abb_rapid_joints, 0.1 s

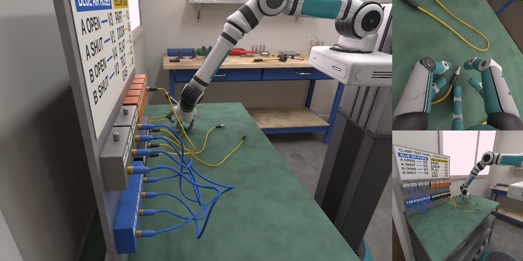R joints -9 73 73 114 -46 59, 718 -61 35, 24 -62 -75, -97 -13 -21, 51, tips 0 -33 147, 32 -10 146, 20 27 146, -20 27 147, -32 -10 147. Torso joints 849. Base. Camera 638 1001 520, 1 -90 -45, -100 -1 1
MoveAbsJ [-9.0,73.3,73.4,114.1,-45.6,59.5], vmax, fine, tool0;
g_MoveTo 50.6;
Set_thumb [0.0,-32.8,146.5];
Set_index [31.6,-10.4,146.4];
Set_middle [19.7,27.0,146.2];
Set_ring [-19.8,27.3,146.9];
Set_little [-32.1,-10.5,146.5];
Set_torso [849.5];
Set_base [0.0,0.0,0.0];

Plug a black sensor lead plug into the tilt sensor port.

MoveAbsJ [-8.9,73.6,73.1,114.0,-45.6,59.5], vmax, fine, tool0;
g_MoveTo 51.1;
Set_thumb [0.0,-32.9,146.5];
Set_index [31.7,-10.5,146.4];
Set_middle [19.9,27.1,146.1];
Set_ring [-19.7,27.2,146.9];
Set_little [-32.0,-10.5,146.6];
Set_base [0.1,0.0,0.0];
